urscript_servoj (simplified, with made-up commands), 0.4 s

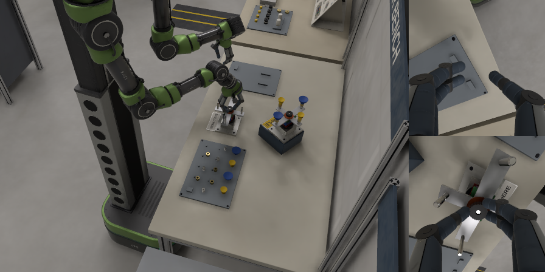R joints -55 9 85 -16 -57 -154, 391 176 117, 0 -1 -100, -83 -55 1, 19, tips 0 -18 145, 12 17 146, -12 19 147. L joints 46 -9 104 -40 -105 -81, 246 489 120, 0 0 -100, -89 46 0, 36, tips 0 27 145, 12 -26 147, -12 -26 146. Torso joints 841. Base. Camera 709 -1020 1374, -22 61 -76, 94 35 1
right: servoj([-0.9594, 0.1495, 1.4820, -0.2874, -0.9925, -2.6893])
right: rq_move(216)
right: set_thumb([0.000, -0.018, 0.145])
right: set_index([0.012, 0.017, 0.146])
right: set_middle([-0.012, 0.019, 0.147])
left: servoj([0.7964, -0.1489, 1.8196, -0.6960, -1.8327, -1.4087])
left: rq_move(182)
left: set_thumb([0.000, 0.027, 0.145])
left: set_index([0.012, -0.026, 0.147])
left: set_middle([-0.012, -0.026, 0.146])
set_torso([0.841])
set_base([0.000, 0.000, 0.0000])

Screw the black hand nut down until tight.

right: servoj([-1.0374, 0.2678, 1.3239, -0.6762, -1.4155, -1.7956])
right: rq_move(248)
right: set_thumb([0.000, -0.009, 0.142])
right: set_index([0.012, 0.011, 0.144])
right: set_middle([-0.012, 0.010, 0.144])
left: rq_move(183)
set_base([0.000, 0.000, 0.0002])
